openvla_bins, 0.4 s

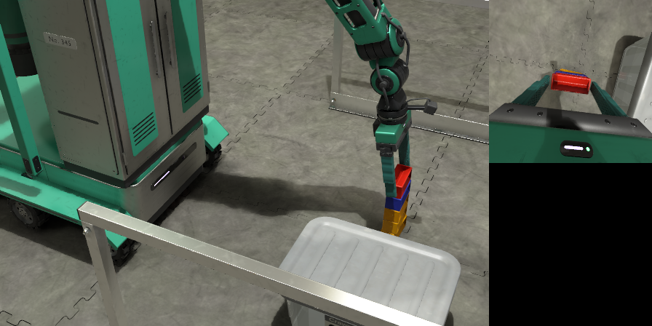R 374 38 1447, 20 84 51, -47 54 -70, 105. Camera 1078, -5 -81 -59

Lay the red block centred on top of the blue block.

127 125 125 128 128 128 255
